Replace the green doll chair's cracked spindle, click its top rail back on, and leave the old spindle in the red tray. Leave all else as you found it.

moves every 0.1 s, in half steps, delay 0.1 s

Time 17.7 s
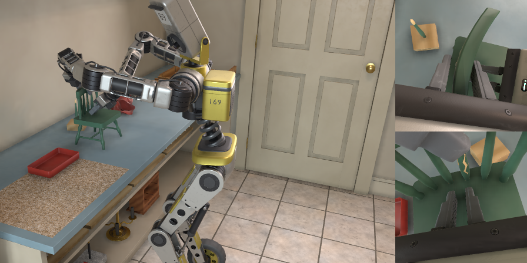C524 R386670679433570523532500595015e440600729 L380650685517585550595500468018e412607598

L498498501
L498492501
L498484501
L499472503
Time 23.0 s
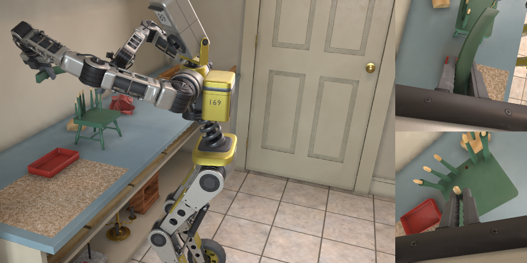C524 R397644670446581523565523573007e444587727 L363616628517585550595500468018e417595576

R486502471473526496500
R485502469473524496500
R485502469472524497500
R483500470472526497500
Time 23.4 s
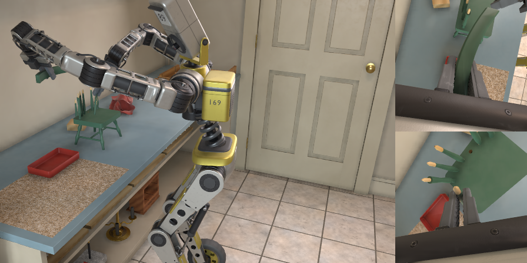C524 R394645664453587515578534552007e441591724 L363616628517585550595500468018e417595576

R483500470473526496500
R485502469475526497500
R485502469473526499500
R484504468472526497500
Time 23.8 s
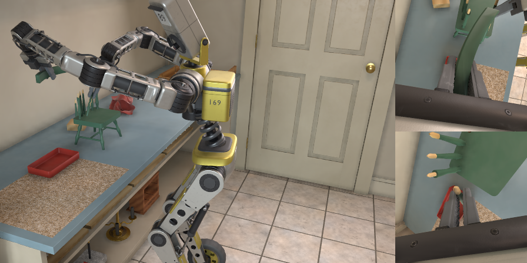C524 R391645657457590506588540527007e439594721 L363616628517585550595500468018e417595576

R481506467472524497500
R481508467472524497500
R483514466473526496500
R482518464473526496500
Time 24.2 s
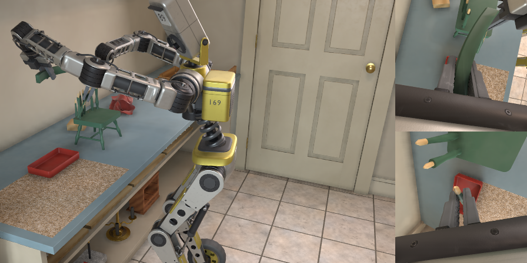C524 R387647651460592496591540505007e438597720 L363616628517585550595500468018e417595576

R479522464473526499500
R479526464473526499500
R479532464473526496500
R478540462473526496500
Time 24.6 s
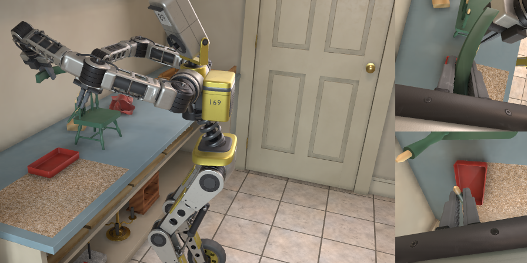C524 R382653641461591484590535475007e435605715 L363616628517585550595500468018e417595576

R476548459472526497500
R476552459472524497500
R474556460472524497500
R473558458475526497500
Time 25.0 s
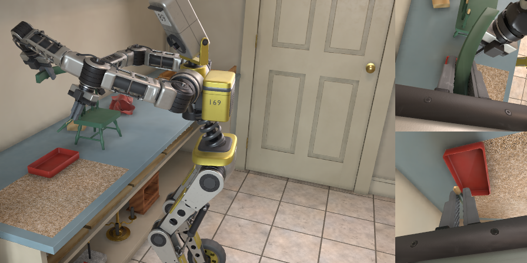C524 R376664632459587473584524451007e432615711 L363616628517585550595500468018e417595576

R474558457475526497500
R474558457472526497500
R473558458472526497500
R474556460475524497500
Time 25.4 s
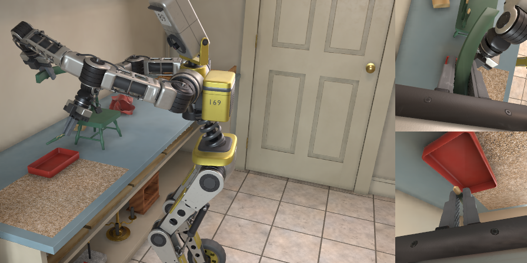C524 R371676624456583465574511434007e432623706 L363616628517585550595500468018e417595576

R478546466478520500500
R485532477483516499500
R492516488
hold
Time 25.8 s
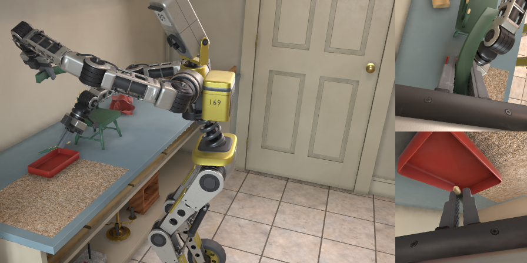C524 R367685617452578460564500423007e433632699 L363616628517585550595500468018e417595576

R500500500500500500500
hold
R500502500
R499516498
R495532496
R495540496
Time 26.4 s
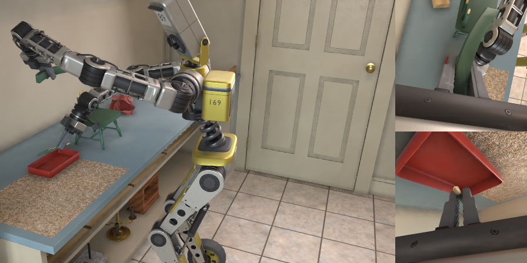C524 R367687617452578460564499423007e433633699 L363616628517585550595500468018e417595576

R496542498
R497536499
R500532500
R500528500
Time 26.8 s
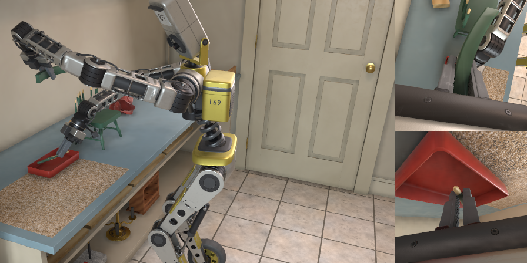C524 R366695617452578460564500423007e434638696 L363616628517585550595500468018e417595576

R500524500
R500512500
hold
hold
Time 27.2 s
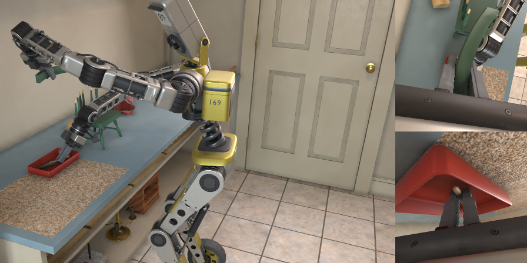C524 R366700617452578460564500423007e435641695 L363616628517585550595500468018e417595576

R501500502500500500526
hold
hold
hold
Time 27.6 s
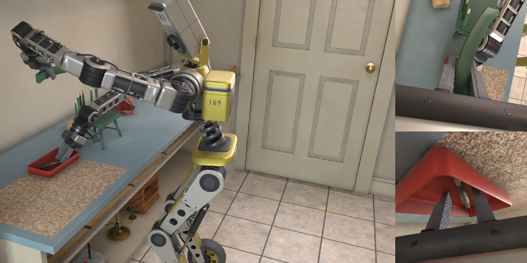C524 R366700617452578460564500423033e435641695 L363616628517585550595500468018e417595576

R500490500
R499470498498504497500
R500450500497506495500e492468510
R504438502494508494500e490462518
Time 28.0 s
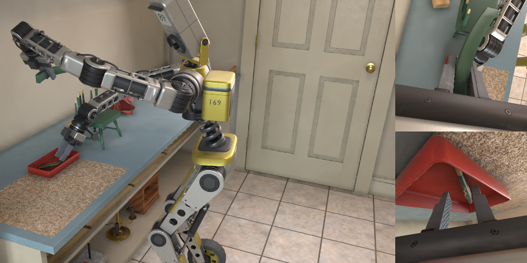C524 R366694617453578460562497422033e434637696 L363616628517585550595500468018e417595576

R514436510490514492500
R530436516487522487500
R541440526485526484500
R548448531482526483500
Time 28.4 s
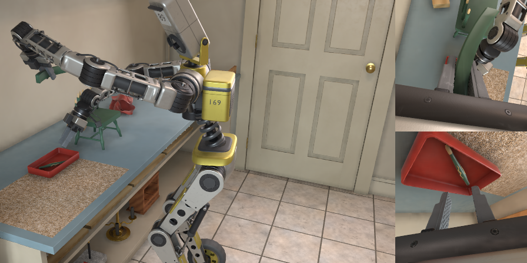C524 R370681619453578459551487415033e432631702 L363616628517585550595500468018e417595576

R552454533481528481500
R552456533481528481500
R551456531482528483500
R550458532482528480500
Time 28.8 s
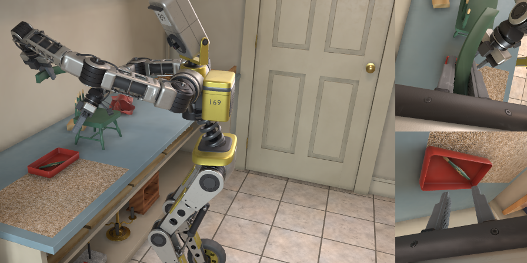C524 R383670628454578458527467410033e434627718 L363616628517585550595500468018e417595576

R547462536482528480500
R546466542481528481500
R542472547482528483500
R540478550484528482500
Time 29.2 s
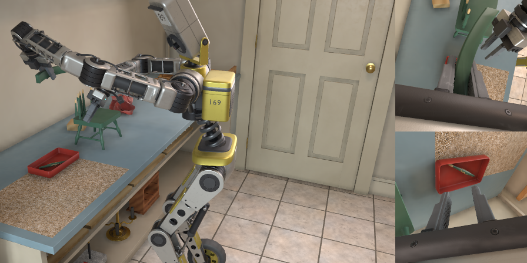C524 R392662635456578456505454412033e436626727 L363616628517585550595500468018e417595576

R538482554482528480500e527500556
R534488559481528481500e533502562
R531494563481528481500
R531496566481528481500
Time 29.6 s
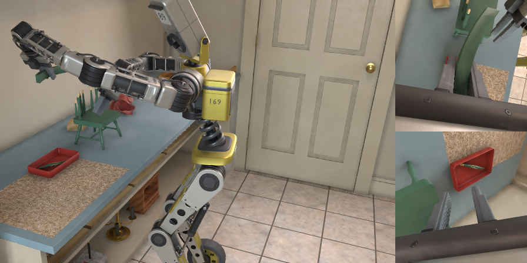C524 R401659650457578455476442422033e444628743 L363616628517585550595500468018e417595576

R529496567484526482500
R529496567484526482500
R529496567482528483500
R529498570482528483500
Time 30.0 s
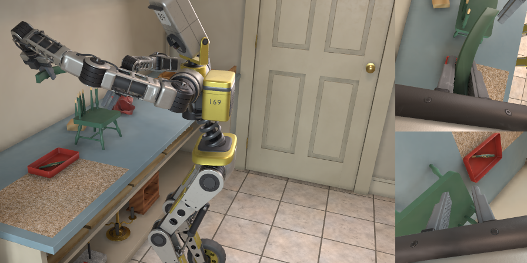C524 R408657665457577453454436438033e456630756 L363616628517585550595500468018e417595576

R526500569481528481500
R522498567482528480500e568494549
R515496567484526482500e568490542 Le503496501
R506496568482526483500e568494535
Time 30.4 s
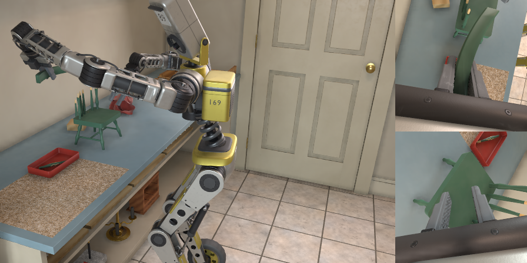C524 R412657680457576451434437459033e472630767 L363616628517585550595500468018e417595576

R496498567482528483500e562494529
R490500566484528482500
R483500566482528483500
R474500567482528483500
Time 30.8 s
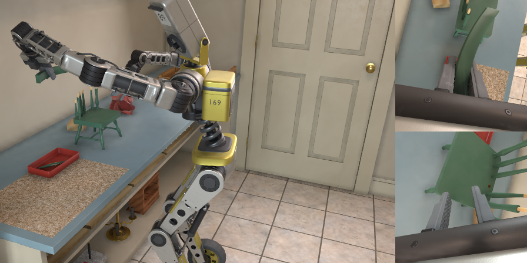C524 R411657695457575450420443484033e484629773 L363616628517585550595500468018e417595576

R469500566482528483500
R466502565482528483500
R463506560484528482500
R458508553484528482500
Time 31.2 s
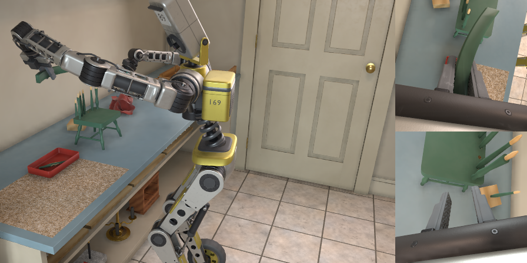C524 R403657709456574449412454510033e488629774 L363616628517585550595500468018e417595576

R453510542482528483500
R449514535482528483500
R444520527482528483500
R438524519482528483500
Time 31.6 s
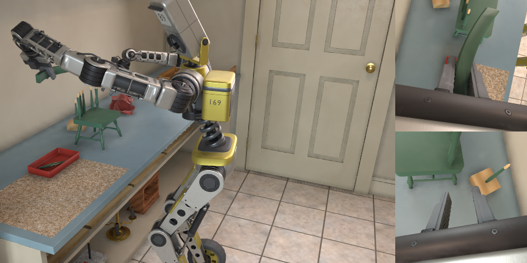C524 R392660717455573448411469534033e483631772 L363616628517585550595500468018e417595576

R434526512482528483500
R432528509485528484500
R429530505485528484500
R429528505482528483500
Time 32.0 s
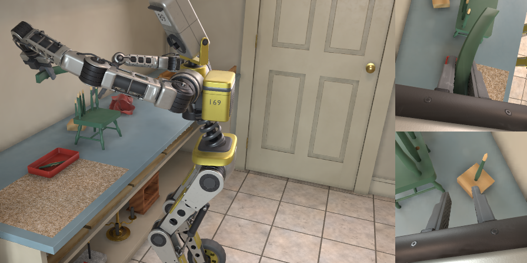C524 R379666719454572448417484553033e475634768 L363616628517585550595500468018e417595576

R438526504484526487500
R452520503488520489500
R471512502493514493500
R488504500
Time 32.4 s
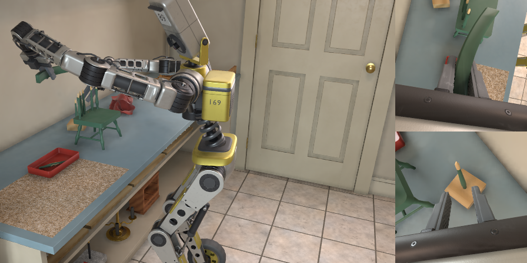C524 R366671720452571448427500568033e463637761 L363616628517585550595500468018e417595576

hold
hold
hold
R492512491
R484526479
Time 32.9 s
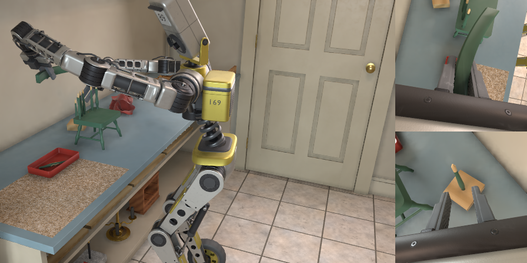C524 R366671720452571449427500569033e463637761 L363616628517585550595500468018e417595576

R483532473500498500500
R482532476
R480528477
R481526479
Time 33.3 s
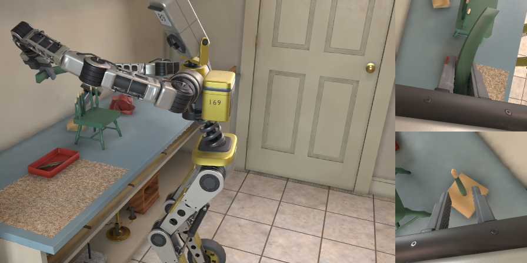C524 R361678714452571448427500568033e458640755 L363616628517585550595500468018e417595576

R484524482
R487522484
R493512490
R498504497
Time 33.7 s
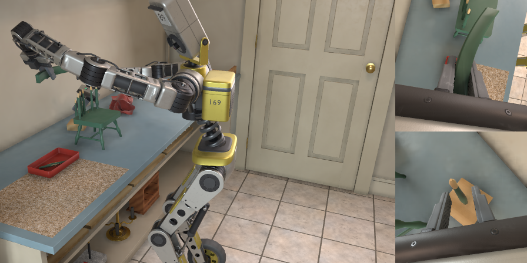C524 R358683710452571448427500568033e455642752 L363616628517585550595500468018e417595576

hold
hold
R500500500498500501466
hold
hold
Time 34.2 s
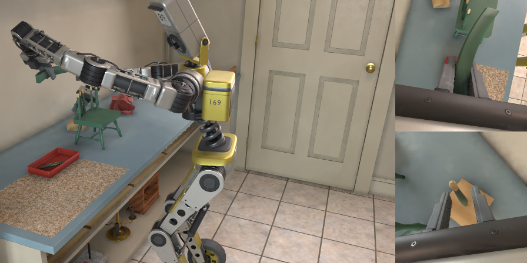C524 R358683710452571448427500568019e455642752 L363616628517585550595500468018e417595576

hold
R500492500
R500480500
R500470500
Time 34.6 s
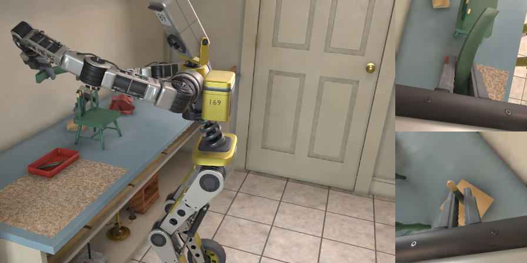C524 R358682710452570448427500568010e456642752 L363616628517585550595500468018e417595576

R501466502
R501460502
R500450500
R499450498
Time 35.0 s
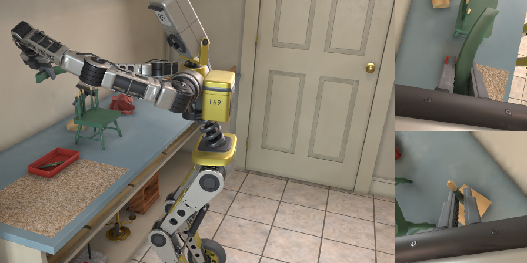C524 R358672711452570448427500568010e455637754 L363616628517585550595500468018e417595576

R499456498
R500470500
hold
hold
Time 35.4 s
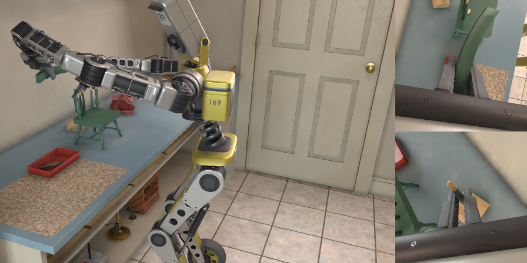C524 R358666711452570448427500568010e455635754 L363616628517585550595500468018e417595576

hold
R514492507493504497500
R530484516487510494500
R544478524478514493500e548496540
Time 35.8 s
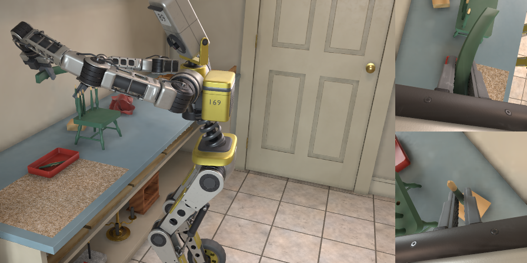C524 R361664712451569446429505571010e458635757 L363616628517585550595500468018e417595576

R553474527472516490500
R557470530468518487500
R556468528468518487500
R556468521469516489500
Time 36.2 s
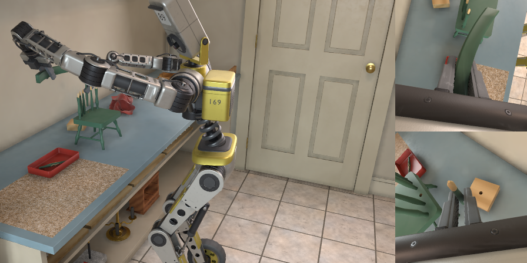C524 R372658718449561440439524576010e468634764 L363616628517585550595500468018e417595576

R556468513469516489500
R557470503469516489500
R557470492467514490500
R554470477466512491500
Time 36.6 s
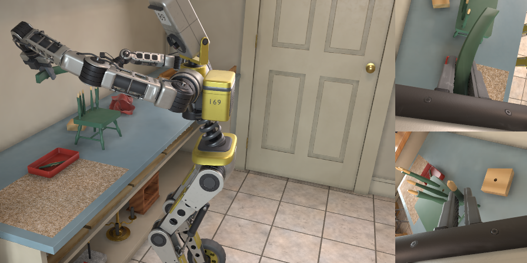C524 R385652720445550433452547574010e483633771 L363616628517585550595500468018e417595576

R554470465464510492500
R554470451465510494500e551478512
R551470438465508494500e544464512
R546466427465510497500e530458509
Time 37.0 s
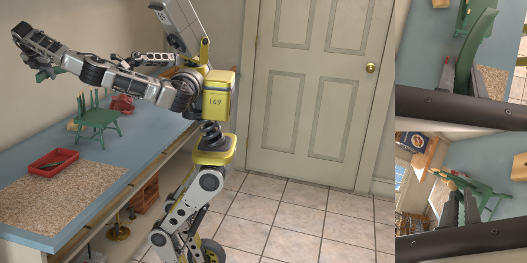C524 R398644709441532426462570561010e497628775 L363616628517585550595500468018e417594576

R536466424467512497500e516462506
R519470433477514501500e495464503
R503478446485512503500e477462498 Le500502500
R497480452489512502500
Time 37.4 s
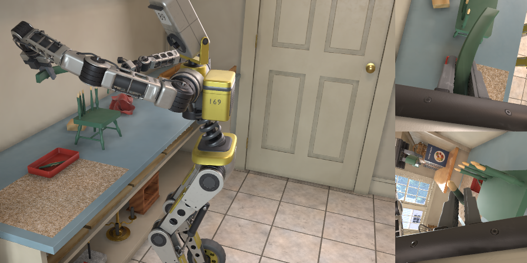C524 R402637694434518427467580550010e497619776 L363616628517585550595500468018e417595576

R492478451489514502500
R475472435492520505500e426450481
R458468425497528507500e395444463
R455476427508532505500e388444449
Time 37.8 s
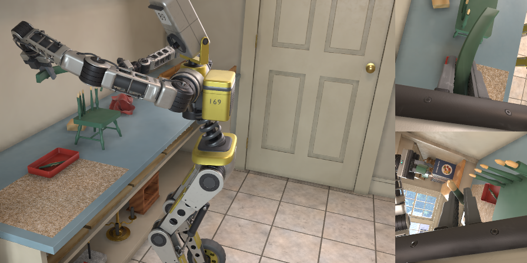C524 R398632682425512435471582549010e488612774 L363616628517585550595500468018e417595576

R461486437514532500500e396448439
R474494457520528494500e419454441
R488506474526524488500e443460449
R500514488528522484500
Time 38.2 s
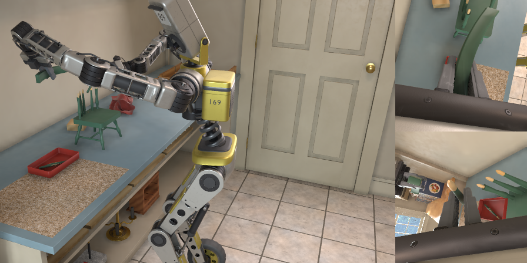C524 R391630670413521455485576564010e466601761 L363616628517585550595500468018e417595576

R505520497528518484500
R511522502529516481500
R512524507527516480500
R514522507527514480500e493446452
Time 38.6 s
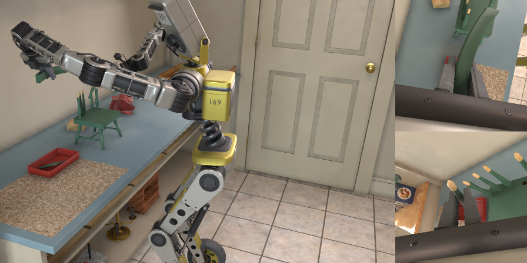C524 R393635670413542476506558581010e459587749 L363616628517585550595500468018e417595576

R514522507529514481500
R515522509529514481500
R515524509529514479500
R515522509529514479500
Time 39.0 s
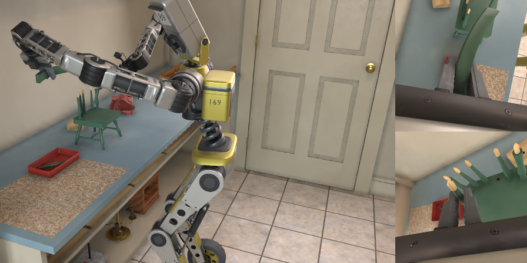C524 R396639672417556493520540589010e457580741 L363616628517585550595500468018e417595576

R517522508527514480500e488472446
R515522509527514480500e487476444
R512522511529514481500e487486447
R496524517525512484500e483500459
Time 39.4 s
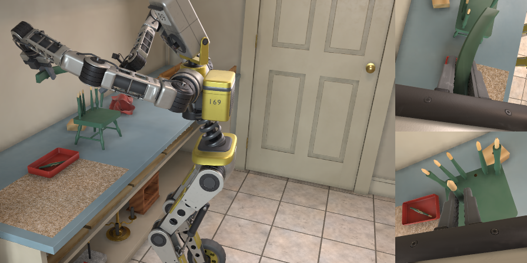C524 R399644674428567515535516592010e454574729 L363616628517585550595500468018e417595576

R478528521519510485500e480510473
R466526522e481514489
R464520518503502498500e487516502
R478510510
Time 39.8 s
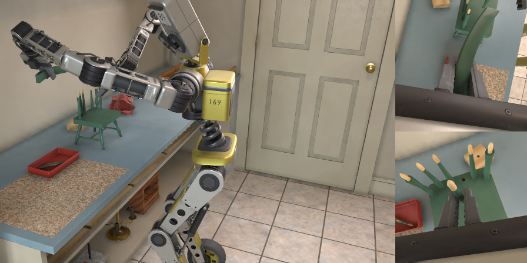C524 R394650679435571528541502591010e450576723 L363616628517585550595500468018e417595576

hold
R500500500
hold
R498500501
R485500507
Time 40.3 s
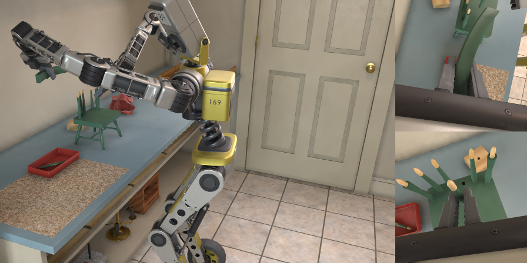C524 R393651679435571528541502591010e449576723 L363616628517585550595500468018e417595576

R473500513
R463502517501498502500
R459504517
R457504518
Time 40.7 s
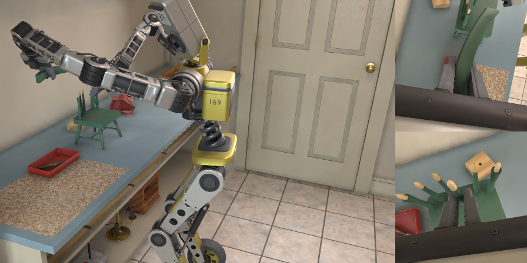C524 R385651683434570528540501592010e448579725 L363616628517585550595500468018e417595576

R460504516e496510505
R476510511e496508501
R491518504e494508499
R497514499
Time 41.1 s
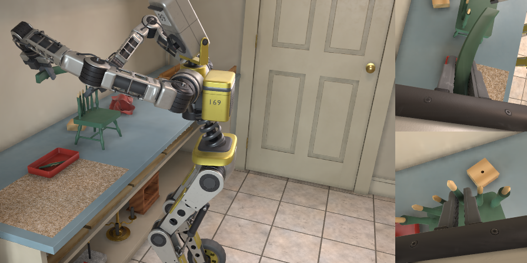C524 R379654685434570528540501592010e447581725 L363616628517585550595500468018e417595576

hold
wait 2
R501502502
R501506502
R500508500
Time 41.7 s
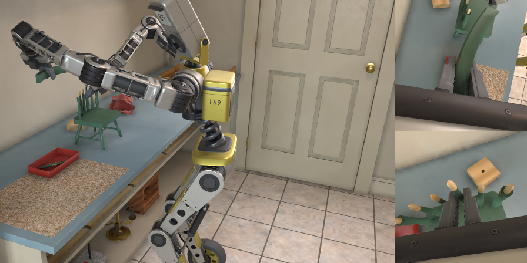C524 R379655685434570528540501592010e447582725 L363616628517585550595500468018e417595576

R502508499
R500506500
hold
R500500500
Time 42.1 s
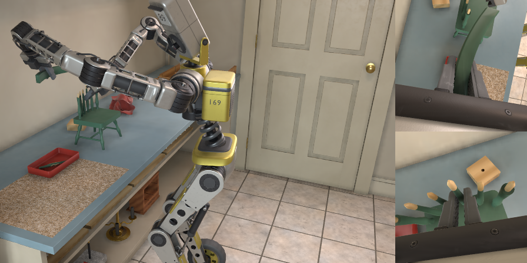C524 R379656685434570528540501592010e446583725 L363616628517585550595500468018e417595576

hold
R500500500
R500508500
R500516500
R500518500
